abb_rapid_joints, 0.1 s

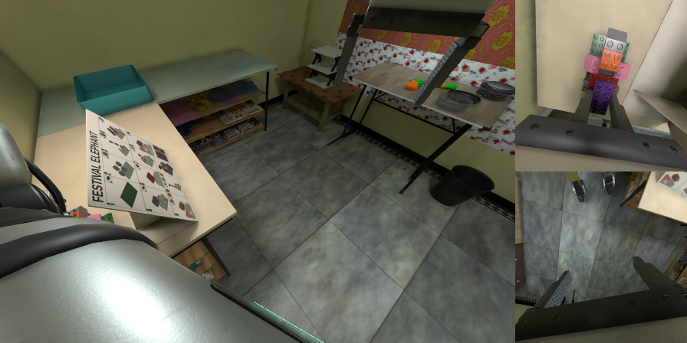R joints 104 11 -70 76 -81 115 -110, 444 -23 1219, 0 0 -100, 0 100 0, 110. L joints -38 131 -77 117 73 28 -88, 48 545 909, 0 0 -100, 89 -45 0, 31. Torso joints 474. Base. Head 25 50. Camera 110 33 1343, 58 27 -77, 42 -91 0
T_ROB_R: MoveAbsJ [103.8,11.1,-70.2,76.5,-81.1,114.6,-110.3], vmax, fine, tool0;
T_ROB_R: g_MoveTo 110.0;
T_ROB_L: MoveAbsJ [-37.8,131.2,-76.6,117.0,73.4,28.3,-88.3], vmax, fine, tool0;
T_ROB_L: g_MoveTo 30.7;
Set_torso [474.1];
Set_base [0.0,0.0,0.0];
Set_head [25.1,50.0];

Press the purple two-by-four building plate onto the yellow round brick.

T_ROB_R: MoveAbsJ [103.8,11.0,-70.2,76.4,-81.1,114.6,-110.3], vmax, fine, tool0;
T_ROB_L: MoveAbsJ [-37.6,130.6,-76.2,116.8,73.9,27.7,-88.8], vmax, fine, tool0;
T_ROB_L: g_MoveTo 20.7;
